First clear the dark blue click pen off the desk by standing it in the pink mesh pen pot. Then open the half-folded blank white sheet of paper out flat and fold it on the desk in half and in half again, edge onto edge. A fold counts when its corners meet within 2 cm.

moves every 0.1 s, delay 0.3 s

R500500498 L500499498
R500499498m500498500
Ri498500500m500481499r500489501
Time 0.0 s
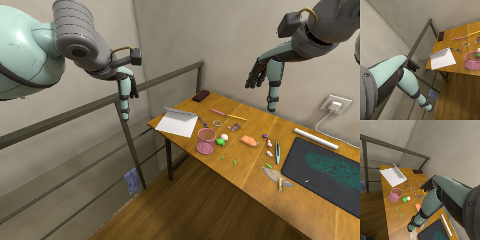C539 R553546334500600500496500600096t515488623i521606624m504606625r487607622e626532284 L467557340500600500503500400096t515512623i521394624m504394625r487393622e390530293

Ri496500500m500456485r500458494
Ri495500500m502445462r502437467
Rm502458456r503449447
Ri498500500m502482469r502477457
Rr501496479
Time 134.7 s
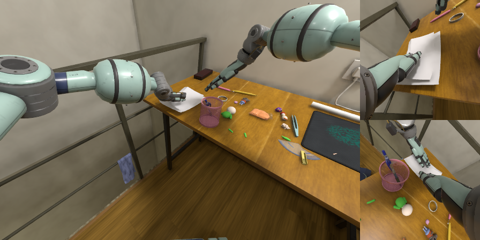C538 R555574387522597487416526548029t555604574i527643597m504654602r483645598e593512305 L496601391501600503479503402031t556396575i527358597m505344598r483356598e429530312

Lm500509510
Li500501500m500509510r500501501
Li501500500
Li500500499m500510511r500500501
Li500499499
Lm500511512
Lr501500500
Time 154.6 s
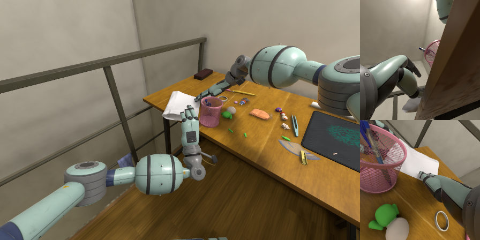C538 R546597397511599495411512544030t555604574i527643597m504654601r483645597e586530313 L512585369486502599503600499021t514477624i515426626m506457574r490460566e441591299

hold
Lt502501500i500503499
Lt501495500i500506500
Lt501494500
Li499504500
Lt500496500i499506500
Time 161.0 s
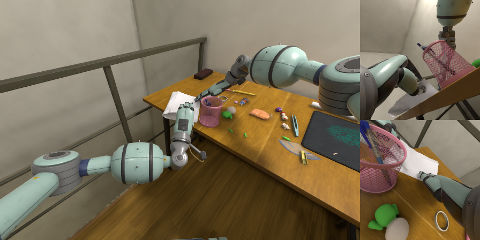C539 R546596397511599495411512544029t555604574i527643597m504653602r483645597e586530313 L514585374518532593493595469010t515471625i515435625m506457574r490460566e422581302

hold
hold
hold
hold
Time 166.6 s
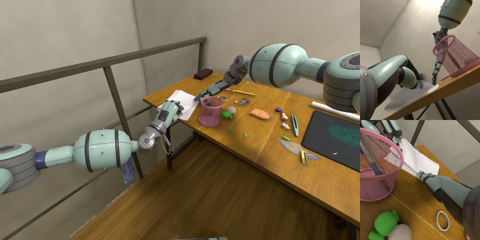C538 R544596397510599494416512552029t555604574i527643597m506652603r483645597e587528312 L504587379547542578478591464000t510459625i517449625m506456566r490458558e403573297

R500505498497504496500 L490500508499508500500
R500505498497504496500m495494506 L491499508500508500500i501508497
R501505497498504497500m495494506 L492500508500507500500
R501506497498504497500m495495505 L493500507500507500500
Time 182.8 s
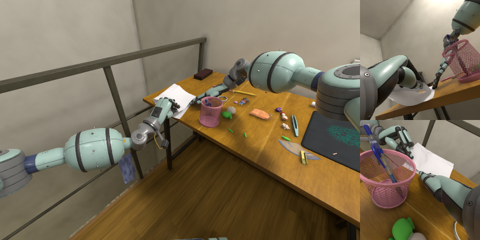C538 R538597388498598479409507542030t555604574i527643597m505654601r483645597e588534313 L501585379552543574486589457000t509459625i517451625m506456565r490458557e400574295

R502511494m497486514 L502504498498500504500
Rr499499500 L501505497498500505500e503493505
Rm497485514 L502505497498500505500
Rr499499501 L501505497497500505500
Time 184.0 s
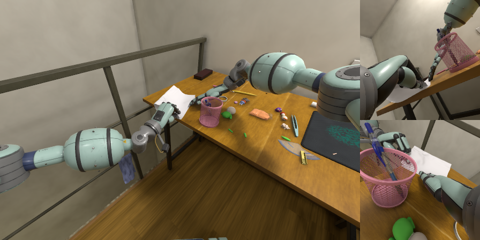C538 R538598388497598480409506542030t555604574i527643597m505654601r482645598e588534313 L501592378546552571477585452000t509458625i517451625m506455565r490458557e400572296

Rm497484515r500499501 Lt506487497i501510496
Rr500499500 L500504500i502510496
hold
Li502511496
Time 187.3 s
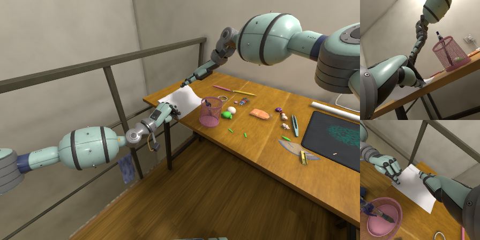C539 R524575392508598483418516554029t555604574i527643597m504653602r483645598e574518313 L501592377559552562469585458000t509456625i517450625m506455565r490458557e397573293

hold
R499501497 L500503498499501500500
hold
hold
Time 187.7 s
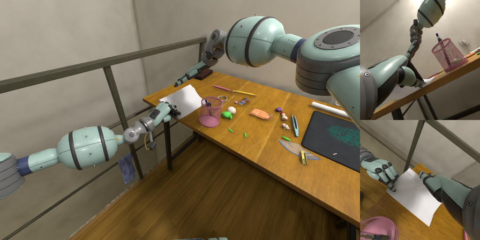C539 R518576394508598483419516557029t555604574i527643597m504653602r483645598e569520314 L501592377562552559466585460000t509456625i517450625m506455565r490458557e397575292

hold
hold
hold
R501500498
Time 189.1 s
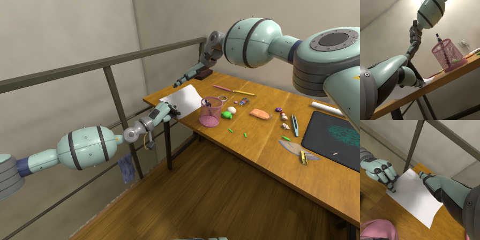C539 R517578393508598483419516556029t555604574i527643597m504653602r483645598e570520314 L501592377563552558466585460000t509456625i517450625m506455565r490458557e397575292

R496511492
R498512496499500500500
R499513499
R498513499
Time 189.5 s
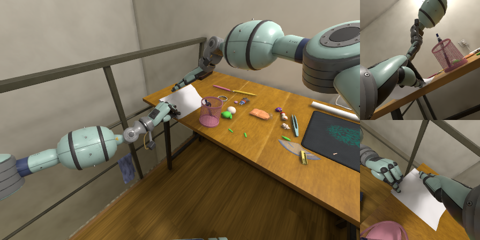C539 R515582390507598483418515556029t555604574i527643597m504653602r483645598e572518313 L501592377563552558466585460000t509456625i517450625m506455565r490458557e397575292

R498512500
R498512500
R498512500
R498513500
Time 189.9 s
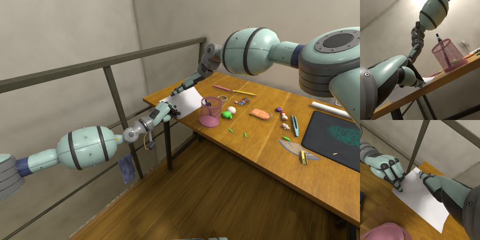C539 R514587390507598482418516556029t555604574i527643597m504653602r483645598e571522315 L501592377563552558466585460000t509456625i517450625m506455565r490458557e397575292

R498513500
R499512499
R500511498m498501499
R500512498 L501503498
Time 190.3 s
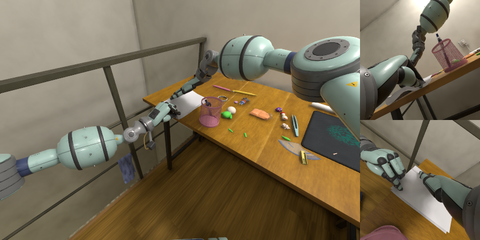C539 R513592391507598482418516556029t555604574i527643597m505653602r483645598e569525316 L501592377563552558466585460000t509456625i517450625m506455565r490458557e397575292

R501513498r499499500
R501513498m496499501
R502513497
R501512497498500497500m494498503r498498502
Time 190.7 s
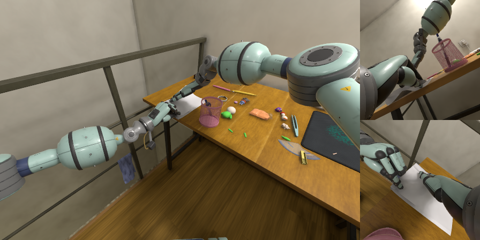C538 R513596391505598484418514556030t555604574i527643597m507654601r484646596e570527316 L501592378563552558466585460000t509456625i517450625m506455565r490458557e397575292

R501511497m493498503
Rm492497504
Rm491496505
Rm491495506
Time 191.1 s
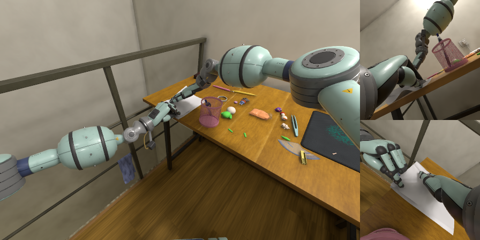C538 R513597392503599486417511555030t555604574i527644597m508656599r483645596e572528316 L501592378562552558466585460000t509456625i517450625m506455565r490458557e397575292

Rm491495506r499498502
Rm490494506
Rm490494506r500499502
Rm490494506
Rm489493507
hold
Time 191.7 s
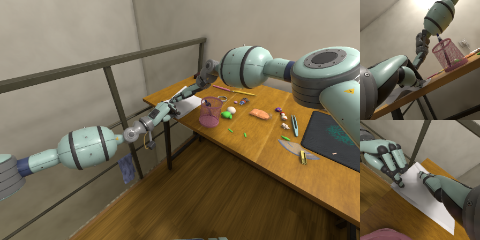C538 R512597392503599486417510555030t555604574i526643597m507655600r481644598e572528316 L501592378562552558466585460000t509456625i517450625m506455565r490458557e397575292

Rm489493508r501500500
R503508498m489492508
R503504497m488492508r502500500
R503499498m488492508 Lt507489497
R503493498m489492508r502501499
R504488498
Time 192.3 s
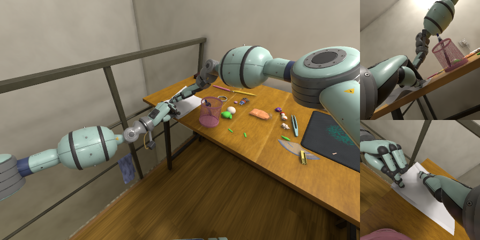C538 R512597391503599486417510555030t555604574i526643597m505655601r481644598e572528316 L501592378562552558466585460000t509456625i517450625m506455565r490458557e397575292

R504484499497503497500r500501499
R504480501498504498500m499499501
R506478504499506499500
R510481508500510499500m503503498
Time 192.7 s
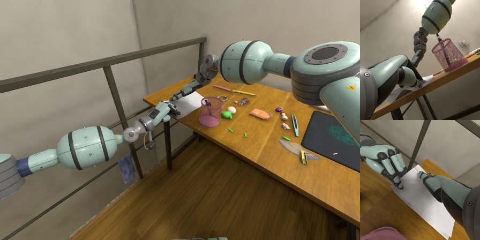C539 R513592391506598483418514555026t555604574i527643597m495647608r483645598e571525315 L501592377563552558466585460000t508455624i517450625m506455565r490458557e397575292

R513487512500513499500m508506494
R514494515500515499500m508505495
R514498515500515500500
R511500511500512500500m502503496
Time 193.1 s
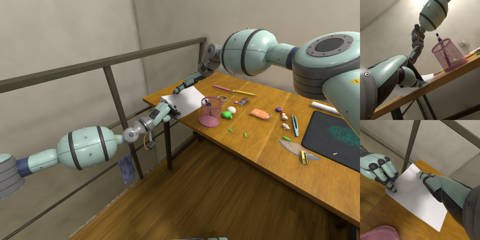C539 R517585395504598482426516565028t555604574i527643597m499651605r483645597e569522315 L501593378563552558466585460000t508455624i517450625m506455565r490458557e397575292

R508500506500508500500
R504500500
hold
R501499496
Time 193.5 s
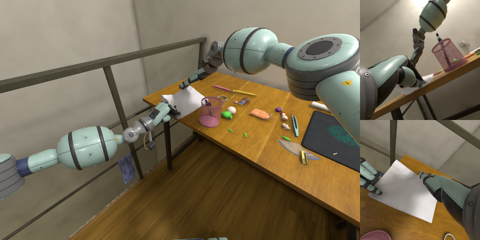C539 R521585401501598480438516577028t555604574i527643597m504651605r483645597e567523315 L501593377563552558466585460000t508455624i517450625m506455565r490458557e397575292

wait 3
R501502496
R502504496
R503508496
R503511496
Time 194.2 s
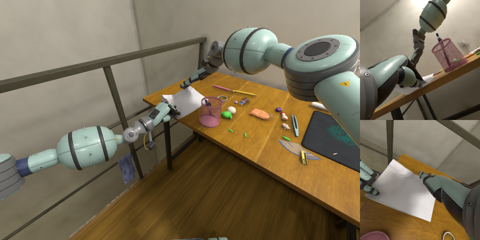C539 R521585402501598481439516578028t555604574i527643597m504651605r483645597e567524315 L501593377563552558466585460000t508455624i517450625m506455565r490458557e397575292

R503513496
R502513497
R502512497
R502511496
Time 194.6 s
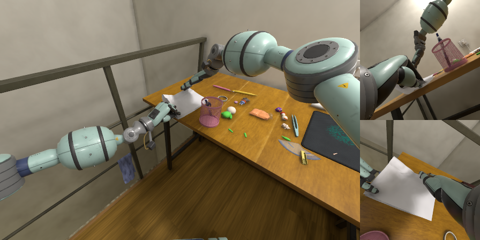C539 R522588402501598481439516578028t555604574i527643597m504651605r483645597e568525316 L501593377563552558466585460000t508455624i517450625m506455565r490458557e397575292

R502509496m500504495
R502509496
R501509496m499504494
R502509495m499503494
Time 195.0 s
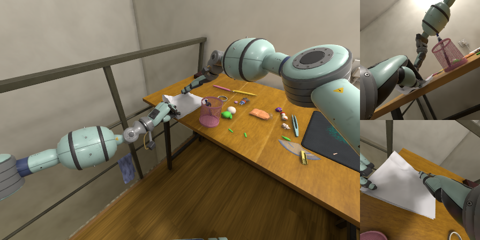C539 R523593402501598481439516578028t555604574i527643597m505651605r483645597e568528316 L501593377563552558466585460000t508455624i517450625m506455565r490458557e397575292

R502509495500501499500m498503494
R502510495m497501497
R501510495m496501496
R502509496m495501497
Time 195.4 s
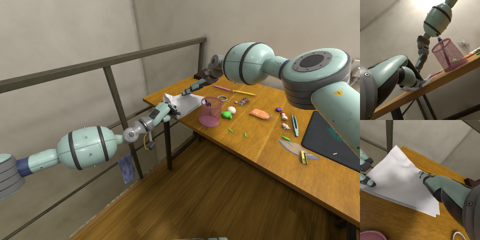C538 R523596402500598482439514578030t555604574i527643597m507655601r483645597e570529316 L501593378562552558466585460000t508455624i517449625m506455565r490458557e397575292

Rm494501496
Rm495498500r499498502
Rm496499500r497497503
Rm498498502r497496504
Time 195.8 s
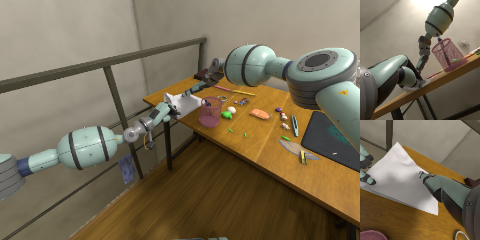C538 R523598402499599484439512578031t555604574i527643597m505658595r484647595e571529316 L501593378562552558466585460000t508455624i517449625m506455565r490458557e397575292

Rm499497504r496495505
Rm500496505r496495506
Rm500496506r495495506
Rm501496507r495494507 Lt507491498i501510496
R502507495m501495508 L501501498t507499500i500503499m500501503r500501502
Rm502495508 L501499498t507509500i498489501m500500504r500501505
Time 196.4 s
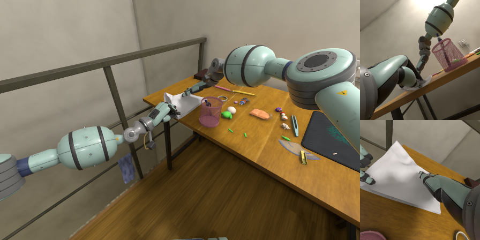C538 R523598402500599484439512578031t555604574i527643597m502656595r484647595e571529316 L501593378562552558466585460000t508455624i517449625m506455565r490458557e397575292

R502509494m502493509r496495506 L501497498t507514501i498488500m500501508r500500507
Rm502492510r497495505 L501495498t508518500i498485499m500500506r500501506
Rm502494508 L500494498t506518500i499488498m500501505r500501504
Rm502493509 L499494496t504517500i499493500m500500502
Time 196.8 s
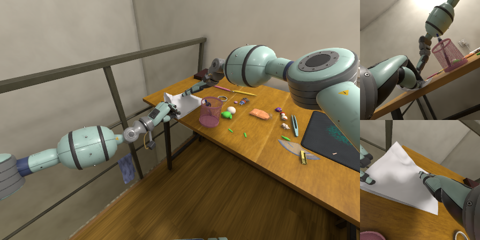C538 R523597402499599485439511579031t555604574i527643597m503656598r482645597e572528316 L501592378562553558466585459000t511459624i516443627m506456569r490459562e397575292

L495495493t503515500i500498500
Rm500494507 L492497490t502512501i500501500
Rm500493508r498497503 L489497489t501509501
L488496488t499500501
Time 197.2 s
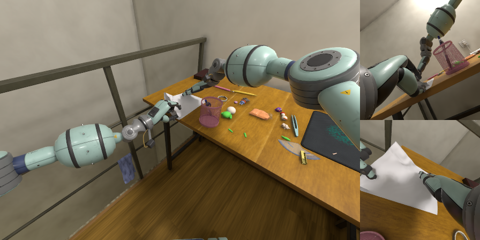C538 R524597403498599486439510579030t555604574i527643597m505655600r481644599e572528316 L500590377562553558466585459013t517473623i515433625m506456574r490460566e395573292

Rm500494507r498498502 L488494487t498494501e490496493
L488494487t498492500e491496493
L491494490t498494500
Rm499493507r499499502 L495497493
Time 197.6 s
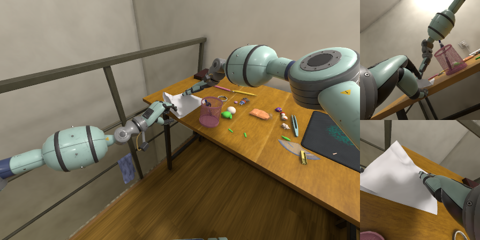C538 R524597403498599486439510579030t555604574i527643597m505655600r481643599e572528316 L495589372562553558466585459018t517478624i515434625m506456574r490460566e390571288

L498498496
Rr499499502
Rm499490510r500499501
Rr500499500
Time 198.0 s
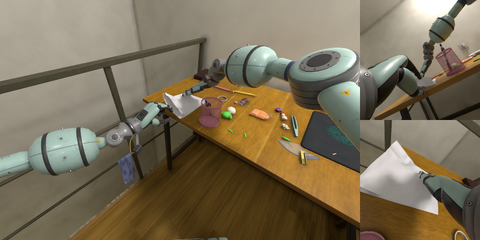C538 R524598403498599486440511579030t555604574i527643597m505656599r481645598e572529316 L492588369562553558466585459013t515473624i515434625m506456574r490460566e386569286

Rm498490510
Rr501500500
R501510492m497490510r501499500
Rr501500499
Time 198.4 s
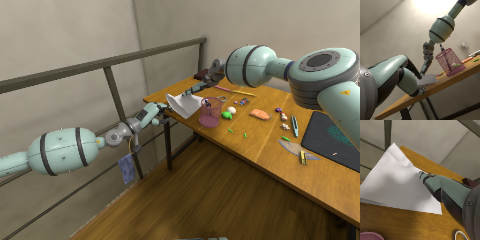C538 R524598403498599486440510579030t555604574i527643597m506655599r481644598e572529316 L492587369562553558466585459012t515472624i515434625m506456574r490460566e386569285

Rm497490511r502500499
Rm497490511r502500499
Rr502501497
Rm496489512r502502496 Lt515495501i500491501m500501504r500500501
Rm496488512r502503494 Lt539476492i499462497m499491530r500501516
Rm495488513r502504493 Lt549457477i506437484m497449551r497475548
Rm495487513r501504492 Lt536444461i507441477m497404532r494424547
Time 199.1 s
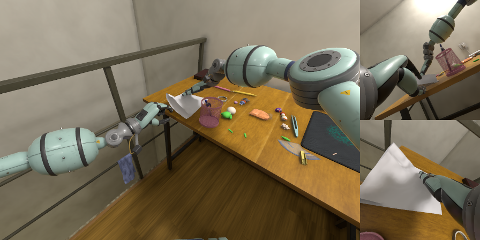C538 R524598403498599486440510579030t555604574i527643597m506655600r481644598e572529316 L492587369562553558466585459013t518472624i515432625m506456575r490460566e386569285

Rr499502497 Lt503443455i510461476m499405500r493402518
Rr499500500 Li507485487r496424487
Rm496487513r499497504 Lt488483486i504494494r499467482
Rm496486513 Lt493495497i502496496m501491492r500490491
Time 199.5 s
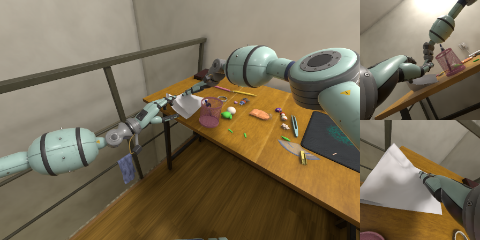C538 R524598403498599486439510579030t555604574i527643597m505655600r483648593e572529316 L492587369562553558466585459032t570414588i522364605m503370620r484393620e386569286

Lm501494494r500494494
Rm496486514 L502498499498499502500r499495495
L503497498495498504500t499500501m500498497
Rm496485514 L505494497492497506500m500497497
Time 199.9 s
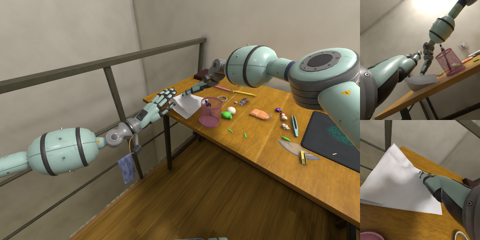C538 R523598403498599486439510579030t555604574i527643597m504655600r482645597e572529316 L492587369562553558466585459030t556396574i526356597m504347603r483358601e386569285

Rm496485514 L506495495488496508500m500497497
L507494494486495511500
L507494494486495512500m500499498
L507494494485495512500
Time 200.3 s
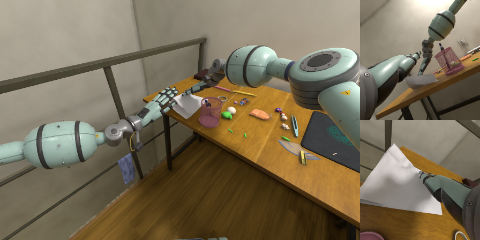C538 R523597403498599486439510579030t555604574i527643597m504654601r482645597e572529316 L493586367556563554462577449030t555396574i527356597m505346602r482355597e387556290

Rm497485515 L506495494485495512500
L506495495485494512500m500499498
Rm497484515 L507495495485494512500m500498497e542437510
Rm497485514 L507495495484495512500e547439506
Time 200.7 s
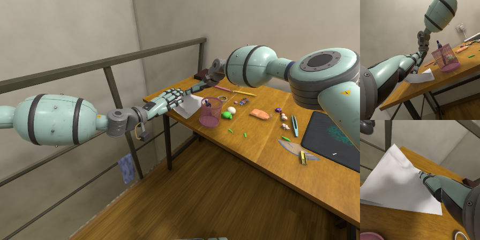C538 R523597403498599486439510579030t555604574i527643597m504654601r482645597e572529316 L495585364540581542455558432029t555396574i527356597m505348604r482355597e393531296

L506494495485495512500m500497497e549444501
Rm497484514 L506495495485494512500e552451499
L507496494485494512500m500497496e556456496
L507496495486495510500m500498497e555464495
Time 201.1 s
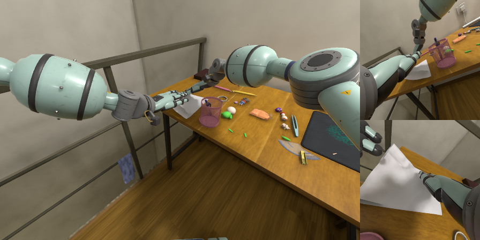C538 R523597403498599486439510579029t555604574i527643597m504654601r482645597e572528316 L497584362523594526452534419029t555396574i527356597m505348605r482355597e409505297

Rm497484515 L506497495488496509500m500500499e551473494
L504497496490496508500m500501501e542483497
Rm497483516 L503499497492497506500m500501501e527496502
L503500497494498504500
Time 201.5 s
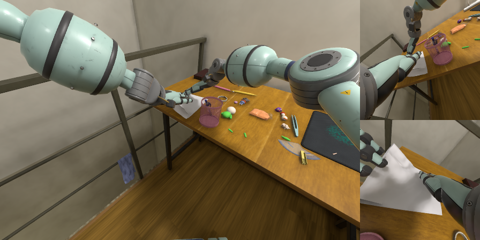C538 R523597403498599486439510579030t555604574i527643597m504654601r482645597e572528316 L499582359507599508455510411030t555396574i527356597m505346601r482355597e429489293

hold
hold
hold
Rm498483516 L500501499
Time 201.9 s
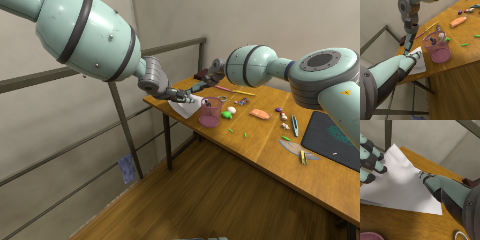C538 R523597403498599486439510579029t555604574i527643597m504654601r482645597e572528316 L500581358500600500457500410030t555396574i527356597m505347602r482355597e436485292

Rm498482516
L499502499
Rm498482516
L500502499
Rm498482516
hold
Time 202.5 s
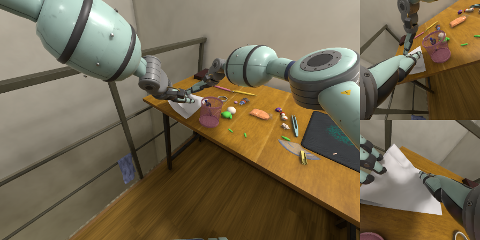C538 R523597403498599486439510579029t555604574i527643597m504654601r482645597e572528316 L500582358500600500457500410030t555396574i527356597m505347602r482355597e436485292

hold
Rm497482517 L500502499
L500505499e496514511
L499508498e493517513
Rm497483516 L499511498e493518514
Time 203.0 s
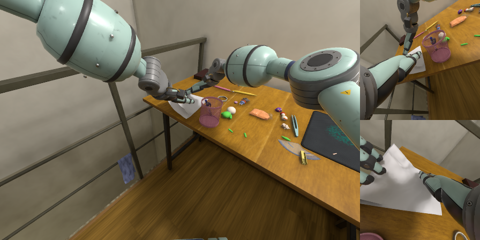C538 R523597403498599486439510579029t555604574i527643597m504654602r482645597e572528316 L500582358500600500457500410030t555396574i527356597m505347602r482355597e436485292

Rm497482516 L499512497e494518514
L499514496e495519514
Rm497482516 L498514496e494519513
Rm497482515 L497515496e494520513
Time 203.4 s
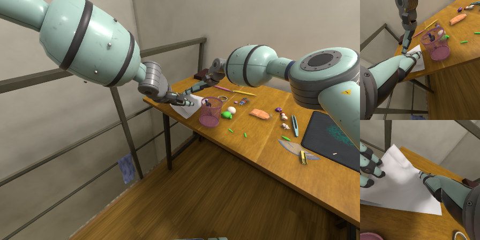C538 R523597403498599486439509579029t555604574i527643597m505653602r482645597e572528316 L499586357500600500457500410030t555396574i527356597m505347602r482355597e433489295

Rm497484514 L498514496e494520512
L498514496e495520512
Rm497483515 L498513497e495520511
L499512497e495519511
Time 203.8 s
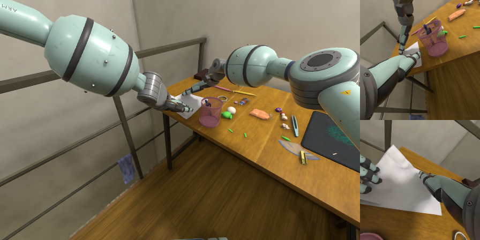C538 R523597403498599486439509579029t555604574i527643597m504653602r482645597e572528316 L498591356501600500457500410030t555396574i527356597m505347602r482355597e430494298

L500512497e496520511
L499511498e496519510
L499511498e496520510
L499511498e497520509
